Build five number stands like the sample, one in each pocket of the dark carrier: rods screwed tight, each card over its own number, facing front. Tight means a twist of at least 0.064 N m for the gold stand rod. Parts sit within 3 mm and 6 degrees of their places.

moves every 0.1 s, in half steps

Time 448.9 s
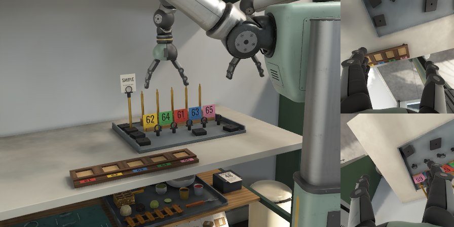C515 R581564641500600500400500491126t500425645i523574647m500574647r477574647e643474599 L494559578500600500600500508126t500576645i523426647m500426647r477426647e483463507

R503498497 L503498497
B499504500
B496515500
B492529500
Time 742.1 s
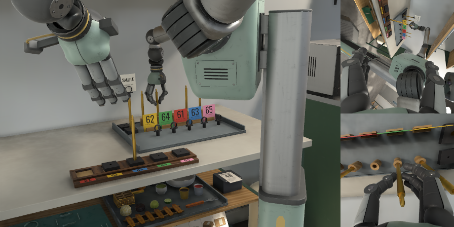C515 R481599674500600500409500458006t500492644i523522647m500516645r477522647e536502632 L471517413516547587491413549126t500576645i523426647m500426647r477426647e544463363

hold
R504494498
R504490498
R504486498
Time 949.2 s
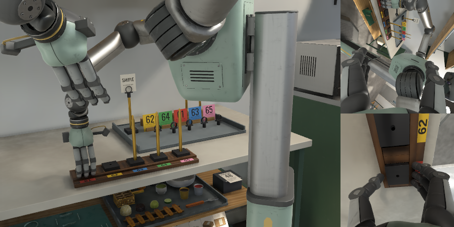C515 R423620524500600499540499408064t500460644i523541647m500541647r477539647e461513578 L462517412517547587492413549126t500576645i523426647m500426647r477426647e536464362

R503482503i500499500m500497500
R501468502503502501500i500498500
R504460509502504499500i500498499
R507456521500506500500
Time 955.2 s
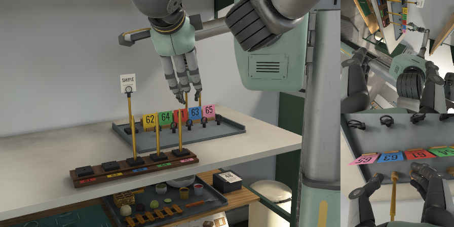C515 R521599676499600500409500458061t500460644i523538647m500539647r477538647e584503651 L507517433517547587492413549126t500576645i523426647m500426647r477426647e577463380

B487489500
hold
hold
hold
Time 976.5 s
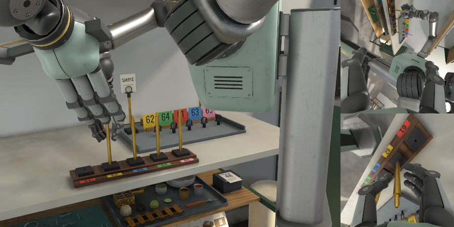C515 R444595533502600500407502536025t500480645i523523647m500523646r477522646e493495579 L473517382517547587491413549126t500576645i523426647m500426647r477426647e546462332

R503498497501434502500
R502498499501406502500e495482493
R503500501499394503500
R503500503499392503500e500478496
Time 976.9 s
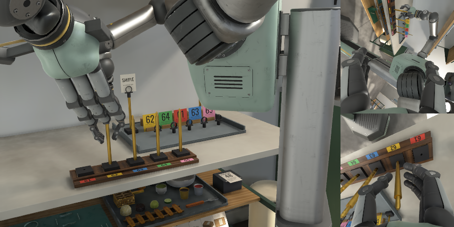C515 R444595532500600501403500474025t500480645i523523647m500523646r477522646e492493578 L473517382517547587491413549126t500576645i523426647m500426647r477426647e546462332

R502500505500390500500
R502496504500392500500
R501498502500394500500e496480491
R500500500500392500500
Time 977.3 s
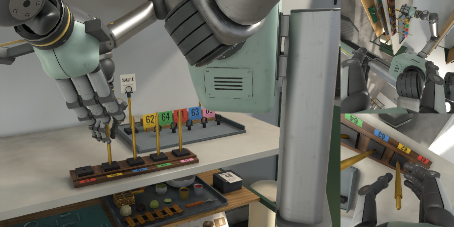C515 R444595533500600501453500412025t500480645i523523647m500523646r477522646e492488577 L473517382517547587492413549126t500576645i523426647m500426647r477426647e546463332

R501498502500392500500
R501498502500392500500e495476489
R501498502500390500500
R503498501500388500500
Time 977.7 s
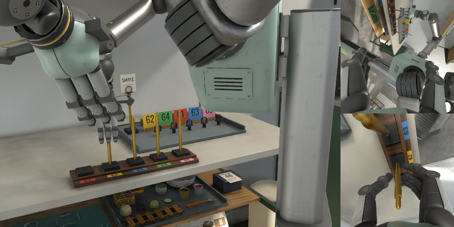C515 R444595533500600500532500405025t500480645i523523647m500523646r477522646e491483574 L473517382517547587492413549126t500576645i523426647m500426647r477426647e546463332

R503498501500392500500e497494497
R502498499500392500500
R500500500500392500500e497502497
R500500500500390500500
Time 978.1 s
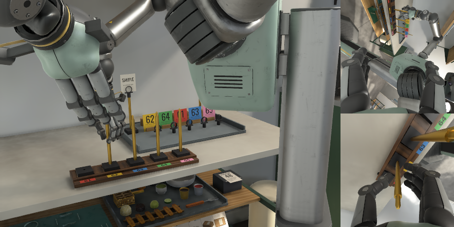C515 R444595533500600500591500458025t500480645i523523647m500523646r477522646e490482574 L473517382517547587491413549126t500576645i523426647m500426647r477426647e546462332

R502498499500390500500e499500498
R502498499500390500500e501506502
R504500500500392500500
R503498501500392500500e499498498
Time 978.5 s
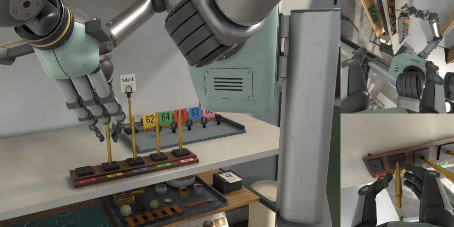C515 R443595532500600500593500538025t500480645i523523647m500523646r477522646e490482573 L473517382517547587491413549126t500576645i523426647m500426647r477426647e546463332

R504498500500390500500e498500501
R504500500500390500500
R503500501500392500500e501504502
R504500500500392500500
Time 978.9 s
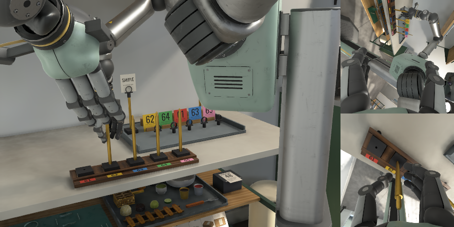C515 R443595532500600500535500594025t500480645i523523647m500523646r477522646e490482573 L473517382517547587491413549126t500576645i523426647m500426647r477426647e546463332

R505498502500392500500e502504504
R503496501500394500500
R503498501500408500500
R503498501500428500500
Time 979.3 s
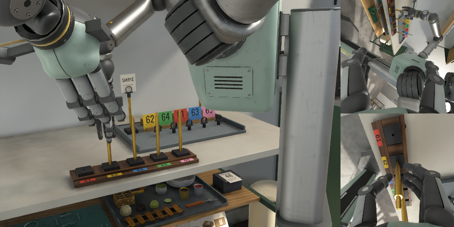C515 R444595532500600501461500592025t500480645i523523647m500523646r477522646e490481573 L473517382517547587492413549126t500576645i523426647m500426647r477426647e546462332

R503498501500452500500
R503498501500470500500
R505500502500484500500
hold
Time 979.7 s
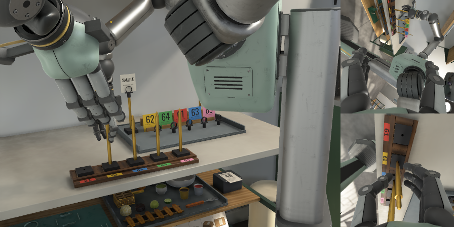C515 R444595532500600501438499579025t500480645i523523647m500523646r477522646e490479572 L473517382517547587491413549126t500576645i523426647m500426647r477426647e546462332

hold
hold
Rt500510500m500493500
Rm500490497
Rm500489497
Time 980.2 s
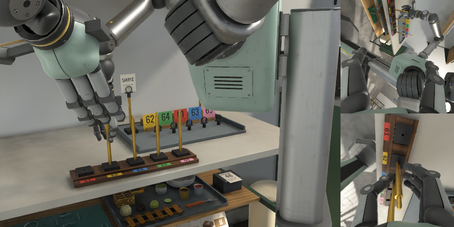C515 R444595532500600501438499579014t500486645i523523647m500518646r477522646e490480572 L473517382517547587492413549126t500576645i523426647m500426647r477426647e546462332

Rm500490496
Rt500504499m500490496
Rt500506499m500490496
R503498501t500508498
Rt500510497
Rt500512496
Rt500512495
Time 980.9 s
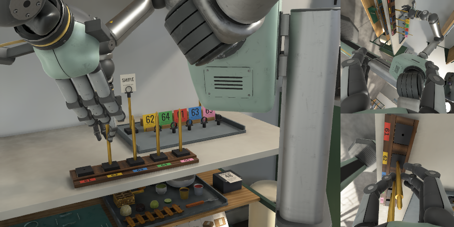C515 R444595532500600501438500579007t500490646i523523647m500514644r477522646e490480572 L473517382517547587492413549126t500576645i523426647m500426647r477426647e546462332

hold
hold
R502498499500516500500
R502498499498536501500
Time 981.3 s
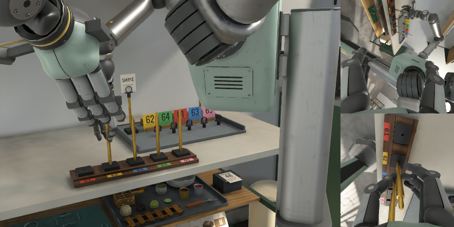C515 R444595532500600501442500581007t500491645i523523647m500515645r477522646e490480572 L473517382517547587491413549126t500576645i523426647m500426647r477426647e546462332

R502500499498566501500
R500500500500594500500
R500498500500606500500
R500498500500606500500
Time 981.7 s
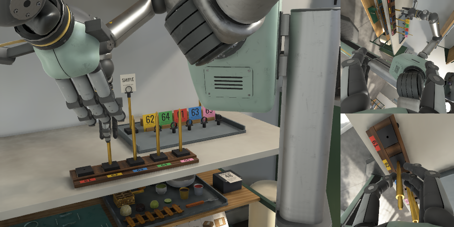C515 R444595531500600500501500600007t500491645i523523647m500515645r477522646e491484575 L473517382517547587492413549126t500576645i523426647m500426647r477426647e546462332

R499500503500606500500
R500500504500606500500e501518506
R502498504501608502500
R502498504501608502500
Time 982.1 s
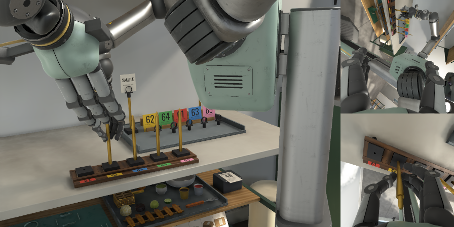C515 R443595532500600500572500569007t500491645i523523647m500516645r477522646e491489577 L473517382517547587491413549126t500576645i523426647m500426647r477426647e546462332

R502500505500608500500
R502498505500608500500
R504498505500608500500e505514507
R504498505500606500500
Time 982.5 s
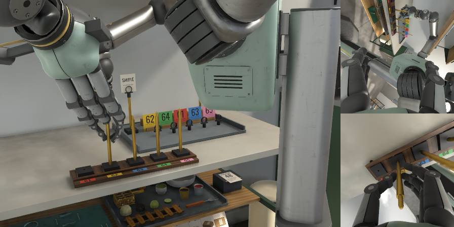C515 R443595533500600500600500495007t500491645i523523647m500516645r477522646e492493578 L473517382517547587492413549126t500576645i523426647m500426647r477426647e546462332

R506498504500606500500e500502500
R506498504500606500500e500494500
R505498502500606500500
R505498502500610500500e501502502
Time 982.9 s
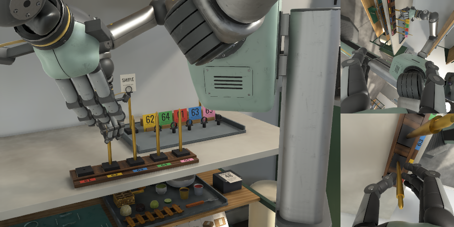C515 R444595533500600500566500425007t500491645i523523647m500516645r477522646e493494579 L473517382517547587491413549126t500576645i523426647m500426647r477426647e546462332

R505498502500608500500e500494500
R505500502501608502500
R507498501501606502500e503500501
R507498501498608501500e502492499
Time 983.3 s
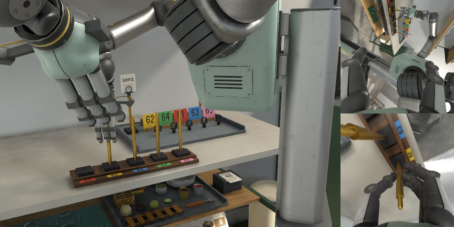C515 R444595533499600501492501400007t500491645i523523647m500516645r477522646e493494579 L473517382517547587492413549126t500576645i523426647m500426647r477426647e546463332

R506500499498608501500
R504500500500608500500e497508499
R504500500500606500500e496494495
R505500498500608500500
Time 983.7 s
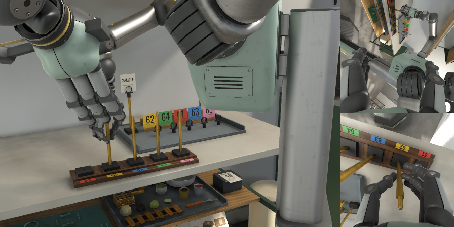C515 R445595533500600501422500437007t500491645i523523647m500516645r477522646e493494579 L473517382517547587492413549126t500576645i523426647m500426647r477426647e546462332

R505500496500608500500e501506502
R503500497498606501500e496494495
R501500497500588500500
R499500498500572500500
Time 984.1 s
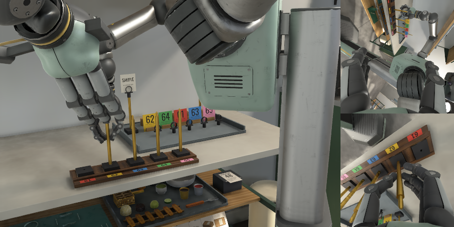C515 R445595532500600501400500507007t500491645i523523647m500516645r477522646e493494579 L473517382517547587491413549126t500576645i523426647m500426647r477426647e546462332

R502498499500550500500
R503498501500530500500
R503498501500514500500
hold
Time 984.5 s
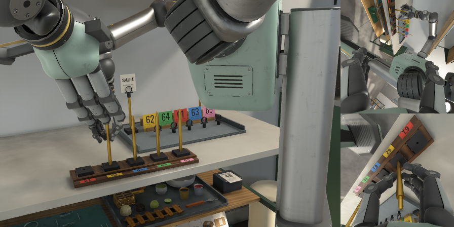C515 R445595532501600501406500533007t500491645i523523647m500516645r477522646e493496579 L473517382517547587491413549126t500576645i523426647m500426647r477426647e546462332

hold
Rt500491500m500506500
Rt500494498m500505499
Rt500494498
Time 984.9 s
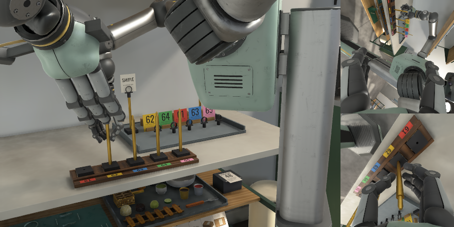C515 R445595532501600501406500533015t500487644i523523647m500520644r477522646e493496579 L473517382517547587491413549126t500576645i523426647m500426647r477426647e546462332

Rt500491499m500506500
Rt500494501m500503502
Rm500501502
hold
Rm500499501
Rm500500501
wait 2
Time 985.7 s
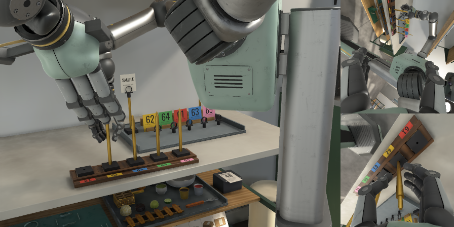C515 R445595532501600501406500533025t500480645i523523647m500523647r477522646e493496579 L473517382517547587491413549126t500576645i523426647m500426647r477426647e546462332

R499500503499484503500e498492496
R498500505499464503500
R502498504500434500500
R503498503500408500500
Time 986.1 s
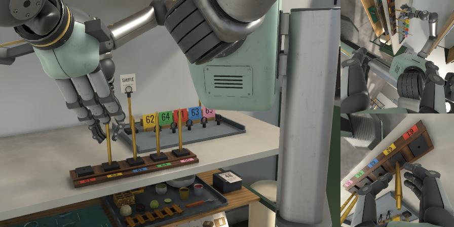C515 R444595532500600501400500506025t500480645i523523647m500523647r477522646e493494579 L473517382517547587491413549126t500576645i523426647m500426647r477426647e546462332

R501498502500394500500e497480493
R502500504500394500500
R502498504500392500500e497478493
R502498504500390500500
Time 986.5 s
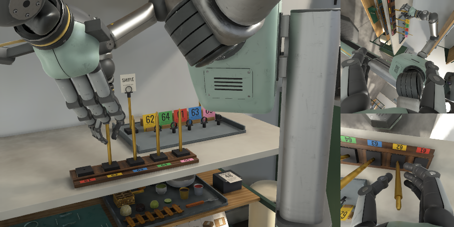C515 R444595533500600500426500433025t500480645i523523647m500523647r477522646e492490578 L473517382517547587492413549126t500576645i523426647m500426647r477426647e546463332

R501500502500392500500
R503500501500392500500e495478489
R501498502500392500500
R501498502500392500500
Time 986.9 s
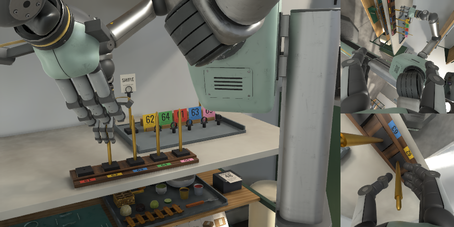C515 R444595533500600500498500400025t500480645i523523647m500523647r477522646e491485576 L473517382517547587492413549126t500576645i523426647m500426647r477426647e546463332

R501498502500394500500e494478487
R503498501500392500500e498490495
R502498499500390500500
R502500499500392500500
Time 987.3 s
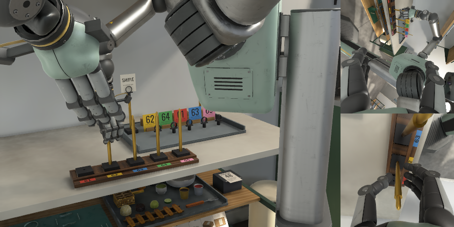C515 R444595533500600500570500429025t500480645i523523647m500523647r477522646e491482574 L473517382517547587491413549126t500576645i523426647m500426647r477426647e546463332

R502498499501392502500e499502503
R503498501500392500500
R503500501500390500500e502508504
R502500499500390500500
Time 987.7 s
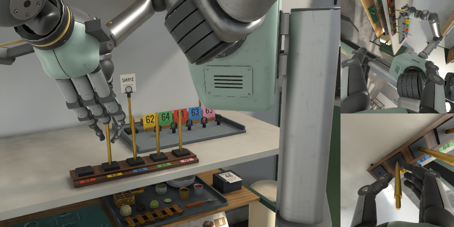C515 R444595533500600500600500502025t500480645i523523647m500523647r477522646e490482574 L473517382517547587491413549126t500576645i523426647m500426647r477426647e546462332

R504498500500392500500e500502500
R504496498500390500500e501500502
R504500500500392500500
R504500500500390500500e500500500
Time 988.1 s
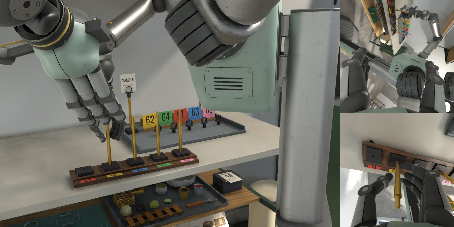C515 R444595532500600500568500574025t500480645i523523647m500523647r477522646e490482574 L473517382517547587491413549126t500576645i523426647m500426647r477426647e546463332

R502498499500392500500
R504498500500392500500e501502502
R503498501498390501500e502504504
R505500502500394500500
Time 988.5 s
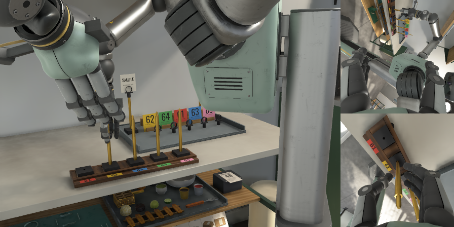C515 R444595532500600500493500600025t500480645i523523647m500523647r477522646e491482574 L473517382517547587491413549126t500576645i523426647m500426647r477426647e546463332

R503500503500410500500
R503500501500430500500
R503498501500450500500
R503498503500470500500
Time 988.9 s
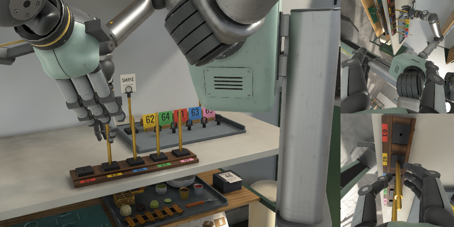C515 R444595532500600500442500581025t500480645i523523647m500523647r477522646e490480572 L473517382517547587491413549126t500576645i523426647m500426647r477426647e546463332

R503500503498486501500
hold
hold
hold
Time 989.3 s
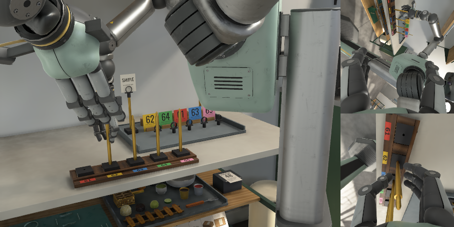C515 R444595532500600500437500577025t500480645i523523647m500523647r477522646e490480573 L473517382517547587492413549126t500576645i523426647m500426647r477426647e546463332

Rt500507500m500494500
Rt500509501m500489497
Rt500509500m500489497
R503498501m500489496
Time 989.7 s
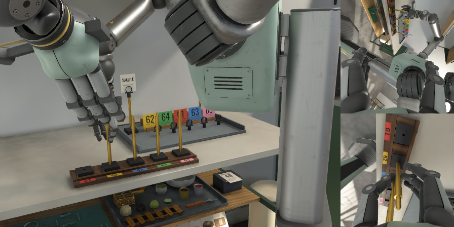C515 R444595532500600500437500577009t500488645i523523647m500514645r477522646e490480573 L473517382517547587491413549126t500576645i523426647m500426647r477426647e546463332

Rt500504500m500490496
Rt500506499m500490496
Rt500508498
Rt500510497
Rt500511496
Rt500512494
hold
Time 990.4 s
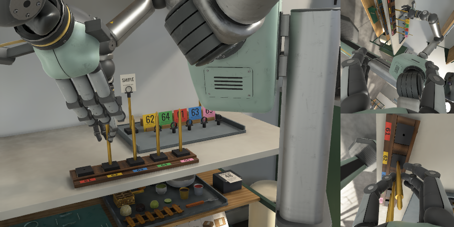C515 R444595532500600500437500577007t500490645i523523647m500515645r477522646e490480573 L473517382517547587491413549126t500576645i523426647m500426647r477426647e546463332

hold
R502498499500516500500
R503498497500536500500
R503498497500566500500
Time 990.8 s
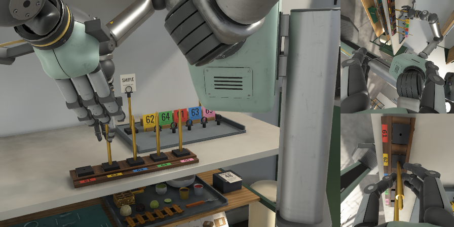C515 R444595531500600500453500588007t500491645i523523647m500516645r477522646e490481573 L473517382517547587491413549126t500576645i523426647m500426647r477426647e546463332

R502498499500592500500
R500498500500604500500
R500498500500608500500e501518506
R500498500500608500500
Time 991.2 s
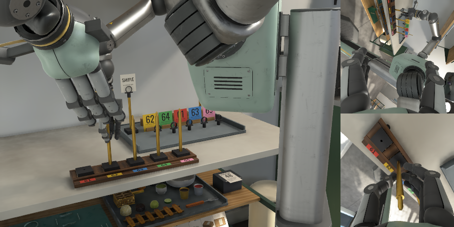C515 R444595531500600500528500596007t500491645i523523647m500516645r477522646e491485575 L473517382517547587491413549126t500576645i523426647m500426647r477426647e546463332

R500498500500610500500
R500498500500608500500
R499498503500608500500
R500498504500610500500e502516505
